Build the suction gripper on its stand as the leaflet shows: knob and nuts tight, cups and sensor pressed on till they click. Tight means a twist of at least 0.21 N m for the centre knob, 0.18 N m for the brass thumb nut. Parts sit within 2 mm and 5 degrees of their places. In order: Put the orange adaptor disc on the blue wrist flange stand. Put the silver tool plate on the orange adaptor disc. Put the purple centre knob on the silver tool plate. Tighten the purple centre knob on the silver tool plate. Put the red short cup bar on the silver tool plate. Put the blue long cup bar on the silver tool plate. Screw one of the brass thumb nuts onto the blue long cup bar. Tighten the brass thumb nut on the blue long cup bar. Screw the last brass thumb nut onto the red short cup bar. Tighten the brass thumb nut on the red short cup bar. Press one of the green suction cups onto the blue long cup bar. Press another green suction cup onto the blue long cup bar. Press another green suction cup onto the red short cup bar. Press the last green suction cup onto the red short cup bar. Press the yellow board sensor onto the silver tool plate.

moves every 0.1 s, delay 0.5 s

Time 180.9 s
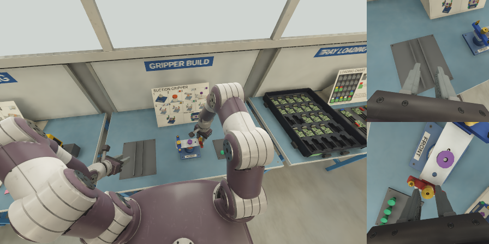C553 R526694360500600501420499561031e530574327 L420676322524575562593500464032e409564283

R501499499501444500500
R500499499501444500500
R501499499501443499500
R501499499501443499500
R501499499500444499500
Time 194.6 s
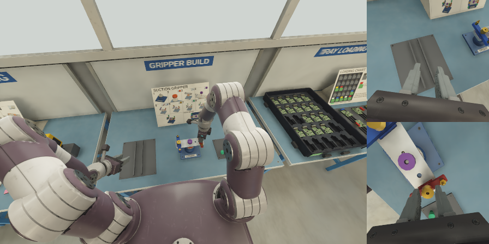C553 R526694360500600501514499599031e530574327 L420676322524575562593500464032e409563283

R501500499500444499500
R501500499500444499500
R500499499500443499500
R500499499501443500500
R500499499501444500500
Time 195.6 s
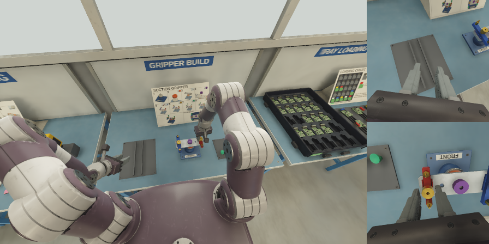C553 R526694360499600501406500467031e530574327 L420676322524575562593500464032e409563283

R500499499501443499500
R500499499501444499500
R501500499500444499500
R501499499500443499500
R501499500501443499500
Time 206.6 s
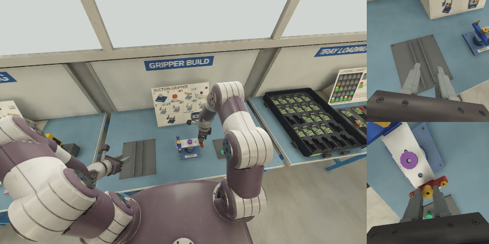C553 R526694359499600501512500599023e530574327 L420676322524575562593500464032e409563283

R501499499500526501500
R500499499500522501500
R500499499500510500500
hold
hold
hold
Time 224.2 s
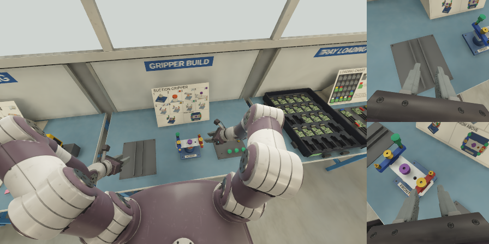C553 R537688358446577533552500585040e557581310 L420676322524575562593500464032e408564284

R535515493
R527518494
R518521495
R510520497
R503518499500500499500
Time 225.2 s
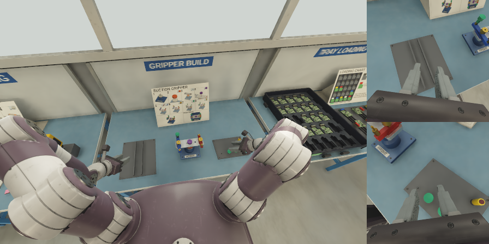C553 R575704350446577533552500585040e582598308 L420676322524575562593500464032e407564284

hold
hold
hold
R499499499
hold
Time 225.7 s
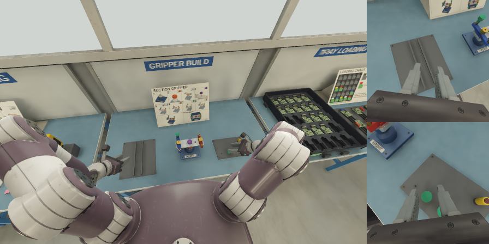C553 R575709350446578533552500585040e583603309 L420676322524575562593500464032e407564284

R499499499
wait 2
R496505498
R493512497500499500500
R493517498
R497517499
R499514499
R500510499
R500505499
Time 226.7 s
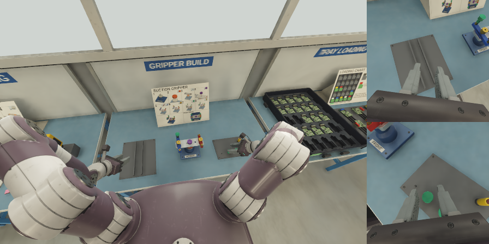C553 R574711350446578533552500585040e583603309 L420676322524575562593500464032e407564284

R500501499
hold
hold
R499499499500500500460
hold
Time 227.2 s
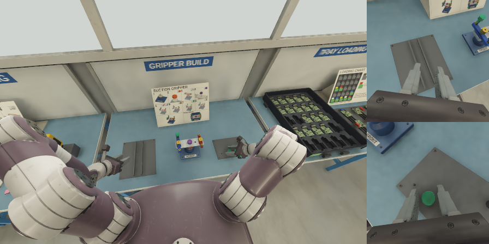C553 R573718350446577532551500586040e583610310 L420676322524575562593500464032e407564284

hold
R500499499
hold
hold
R500489499
R499478499
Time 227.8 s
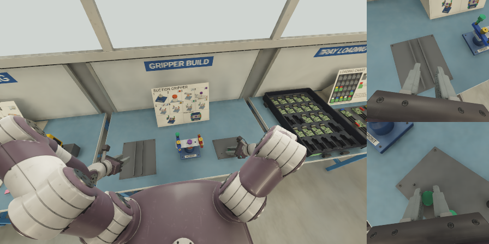C553 R573718350446578532552500586022e583611310 L420676322524575562593500464032e407564284

R499466499e493472493
R495459499
R484455499
R470458498
R457467498
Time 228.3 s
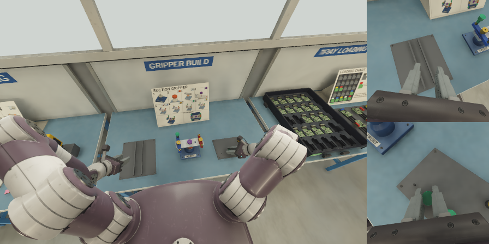C553 R573716350446578533552500586021e583609310 L420676322524575562593500464032e407564284

R449476497
R445482497
R444485497500500501500
R443486497
R443486497
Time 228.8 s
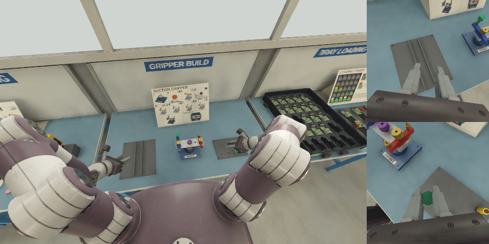C553 R565696350447578533552499585022e575591307 L420677322524575562593500464032e407565285

R444486497
R444486497
R444486497
R445486497
R449487497500500501500
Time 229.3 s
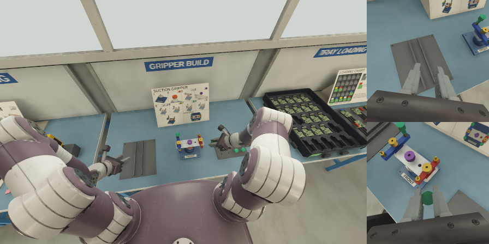C553 R537688349447578533552500585023e558580305 L420677322524575562593500464032e407564285

R453488497
R457491498
R461494498
R468502498
R477510498
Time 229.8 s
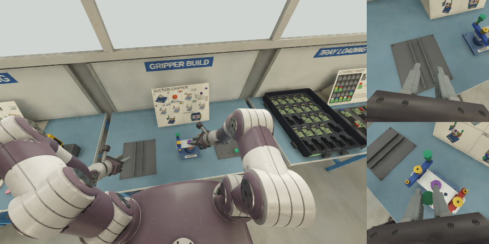C553 R508682349447578533552500585023e540574301 L420677322524575562593500464032e407564285

R488515499
R496517499
R500514499
R501510499
R501505500
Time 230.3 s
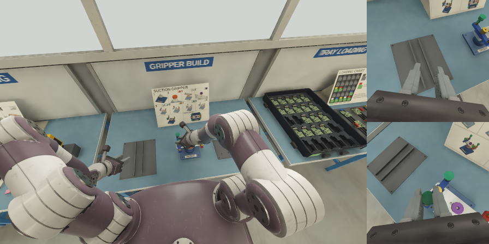C553 R488680349447578533552500585023e530573297 L420677322524575562593500464032e408564285

hold
hold
hold
hold
hold
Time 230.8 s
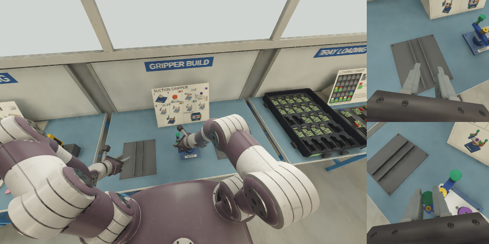C553 R486687348447578533552500585023e527580299 L420677322524575562593500464032e407564285

hold
R502499499
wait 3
R501500499
R502500497
R503500496e500498503
R504500495e500497504 Le500500501
R504501495e500497504 Le501500500
R504500495e501498502 Le502500499
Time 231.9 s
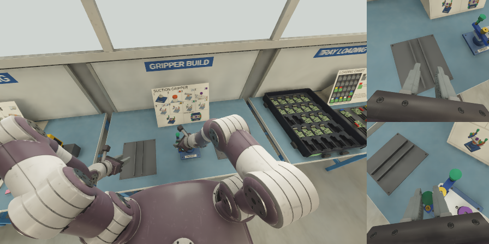C553 R486687349447578533552500585023e528580299 L420677322524575562593500464032e407564285

R504500495e501498501 Le502500499
R504500495e501498501 Le502500499
R504500494
R504500495
R503501496
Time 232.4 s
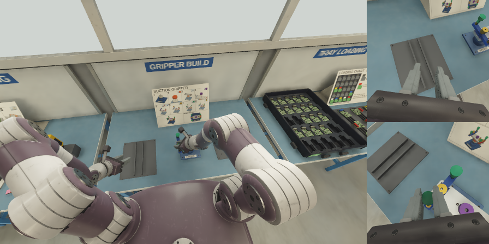C553 R488689347447578533552500585023e528580300 L420678322524575562593500464032e407565285

R502503497
R501504499
R501504500
R501504500
R501505499
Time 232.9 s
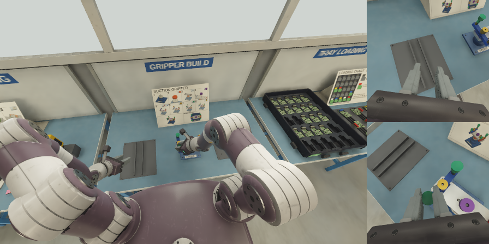C553 R489689345447578533552500585023e528580300 L420678322524575562593500464032e408566284

R501505500500500500500
R501504499
R501499499
hold
hold
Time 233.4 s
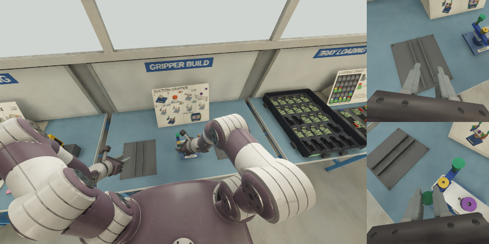C553 R489692344446578533552500585023e528581301 L420678322524575562593500464032e408565284

hold
hold
hold
hold
R501501500
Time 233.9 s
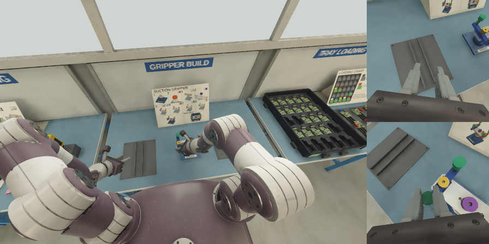C553 R489692344446578533552500585023e528582301 L420678322524575562593500464032e408566284

R501503500e498502505
R501505499e497503507
R501507499e497504507
R501500501500500500500
R501499500
hold
R501499500500500500500
hold
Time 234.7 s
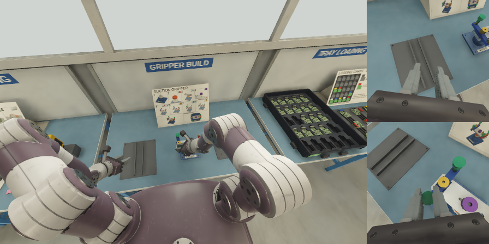C553 R489693345446577533552500585023e528583303 L420678322524575562593500464032e408566285

hold
R501498500
R501497499
hold
R501496499500500500500
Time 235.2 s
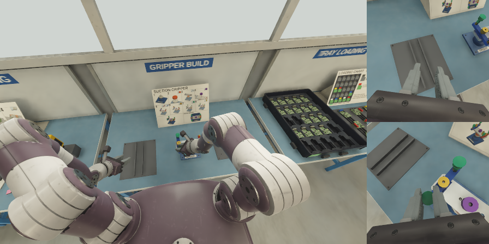C553 R489693344446577533552501585023e527583304 L420679322524575562593500464032e408566285

hold
hold
R501499499
hold
R501499499500500500500
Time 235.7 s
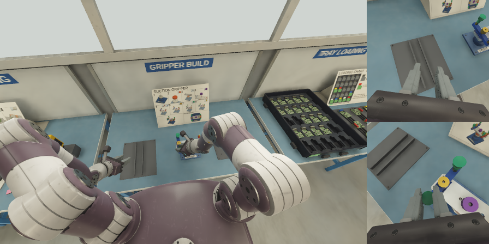C553 R489693344446578533552501585023e527582303 L420679322524575562593500464032e408566284

hold
hold
hold
hold
hold
hold
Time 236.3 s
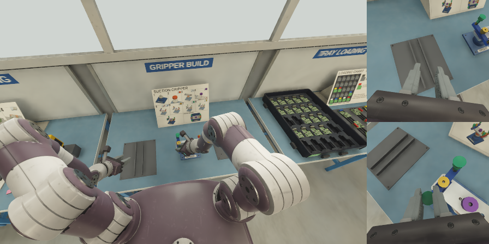C553 R489693344446578532552500585023e527582304 L420679322524575562593500464032e408566285

hold
hold
hold
hold
R501499499500500500513
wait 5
R501489499500500500504
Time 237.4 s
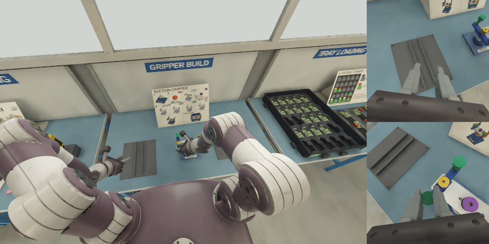C553 R489693344446578533552500585036e527582303 L420679322524575562593500464032e408566284

R502478499
R507470500500502500500
R514470501500504500500
R530483502501509500500
R546498504501514501500
R554510505501516501500
R555516506500517500500
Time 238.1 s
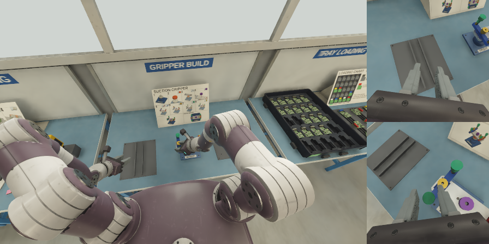C553 R490687344447578533553500585040e528579302 L420679322524575562593500464032e408566284

R555518506500517499500
R555518505501517499500
R555518505501517500500
R555517505501517500500
R555517505501517499500
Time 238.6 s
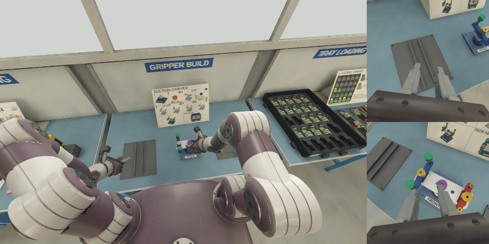C553 R509684346453577544569500573040e536573298 L420679322524575562593500464032e407566285

R555518505501517499500
R555518504501517499500
R554517504501517499500
R551515503501516499500
R547514503500515499500
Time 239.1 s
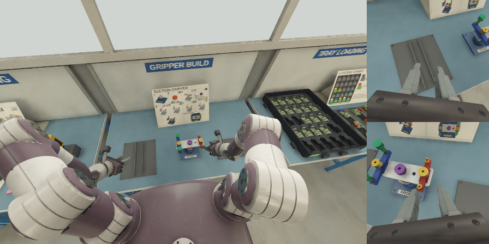C553 R537693349467576556587501550040e549581300 L420679322524575562593500464032e407566284

R543512502500514499500
R539511502500512499500
R534510502501511499500
R530509502501510500500
R525507501500508500500
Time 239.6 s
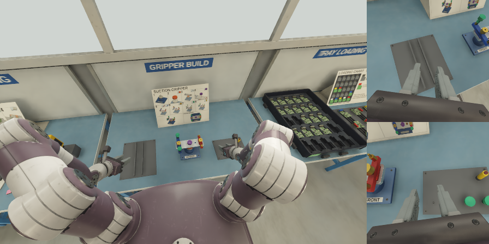C553 R563702351484575564597500524040e562590301 L420679322524575562593500464032e407566284

R521506500500506499500
R517504500500506499500
R513503500500505500500
R508502500
hold
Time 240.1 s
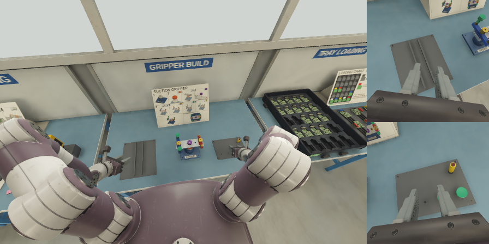C553 R581708352496574567600501505040e570597300 L420679322524575562593500464032e407566284

R500499499
hold
R499500499
R499505500500500499500
R499510501
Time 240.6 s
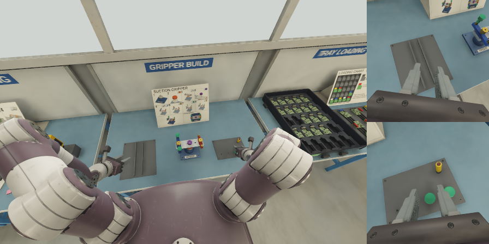C553 R588710352501574567600501498040e573600300 L420679322524575562593500464032e407566284

R499514502e503512506
R500515501e506513508
R500514500e506512507
R500512499e505511505
R500509499e504509504
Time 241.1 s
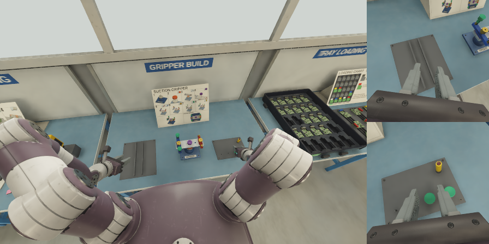C553 R588712353502574567600500498040e573601301 L420679322524575562593500464032e407566285

R500506499
R500503499
hold
hold
hold
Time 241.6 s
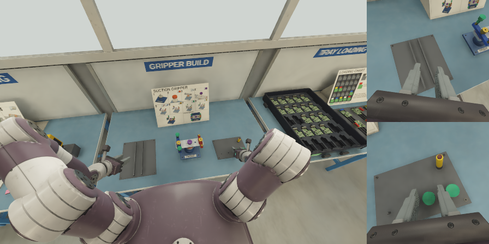C553 R587717353502574567600500498040e576606304 L420677322523575562593500464032e408564284

hold
hold
R499499499
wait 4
R501500500
hold
